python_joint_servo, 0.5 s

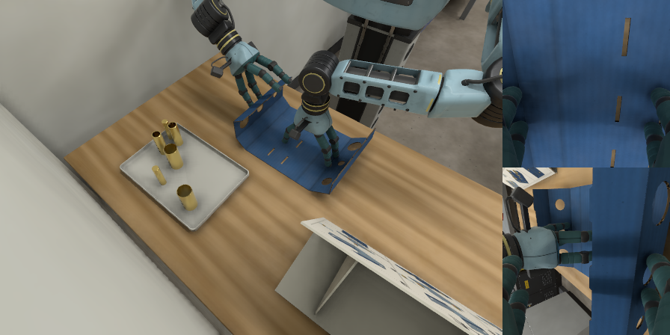R joints 54 65 -71 117 -67 48 -58, 403 -85 121, 1 79 -62, 0 -62 -79, 112, tips 19 -66 131, 19 63 132, -19 63 132, -19 -66 131. L joints 70 26 -91 103 -111 88 -13, 404 58 18, 0 7 -100, 0 -100 -7, 112, tips 18 66 131, 19 -66 131, -19 -66 131, -19 66 131. Torso joints 681. Base. Camera 840 243 594, -41 -38 -83, -63 77 -3
right.servo_j([0.948, 1.141, -1.235, 2.048, -1.174, 0.841, -1.006])
right.gripper.move(0.112)
right.move_thumb(0.019, -0.066, 0.131)
right.move_index(0.019, 0.063, 0.132)
right.move_middle(-0.019, 0.063, 0.132)
right.move_ring(-0.019, -0.066, 0.131)
left.servo_j([1.217, 0.458, -1.592, 1.792, -1.938, 1.534, -0.220])
left.gripper.move(0.112)
left.move_thumb(0.018, 0.066, 0.131)
left.move_index(0.019, -0.066, 0.131)
left.move_middle(-0.019, -0.066, 0.131)
left.move_ring(-0.019, 0.066, 0.131)
torso.move(0.681)
base.move(0.000, 0.000, 0.000)

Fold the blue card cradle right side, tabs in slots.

right.servo_j([0.927, 1.246, -1.178, 2.037, -1.048, 0.911, -1.127])
right.gripper.move(0.111)
right.move_index(0.019, 0.065, 0.132)
right.move_middle(-0.019, 0.065, 0.131)
left.servo_j([1.216, 0.428, -1.612, 1.764, -1.951, 1.554, -0.206])
left.move_thumb(0.018, 0.066, 0.132)
left.move_index(0.019, -0.067, 0.130)
